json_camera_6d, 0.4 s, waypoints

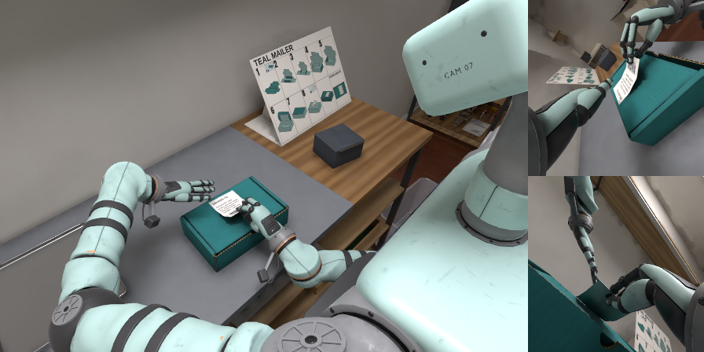R -53 82 816, -60 -17 79, -26 -88 -39, 0, tips 12 36 104, 19 43 105, 1 42 106. L -191 82 825, 2 64 77, -72 54 -43, 23, tips 47 -87 62, 22 -118 85, 4 -129 86. Base. Camera 1575, 0 -73 -68
{"right": {"position": [-0.053, 0.082, 0.816], "rotation": [-0.760, 0.435, -0.483, -0.260, -0.885, -0.388], "gripper": 0.000, "thumb": [0.012, 0.036, 0.104], "index": [0.019, 0.043, 0.105], "middle": [0.001, 0.042, 0.106]}, "left": {"position": [-0.191, 0.082, 0.825], "rotation": [0.693, 0.548, -0.468, -0.721, 0.543, -0.431], "gripper": 0.023, "thumb": [0.047, -0.087, 0.062], "index": [0.022, -0.118, 0.085], "middle": [0.004, -0.129, 0.086]}, "base": [0.000, 0.000, 0.000]}

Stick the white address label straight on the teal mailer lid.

{"right": {"position": [-0.053, 0.083, 0.814], "rotation": [-0.760, 0.435, -0.484, -0.260, -0.885, -0.387], "gripper": 0.000, "thumb": [0.014, 0.057, 0.093], "index": [0.016, 0.028, 0.098], "middle": [0.004, 0.032, 0.100]}, "left": {"position": [-0.187, 0.084, 0.830], "rotation": [0.654, 0.591, -0.473, -0.757, 0.506, -0.414], "gripper": 0.023, "thumb": [0.046, -0.087, 0.062], "index": [0.022, -0.120, 0.081], "middle": [0.004, -0.128, 0.086]}, "base": [0.001, 0.000, 0.000]}
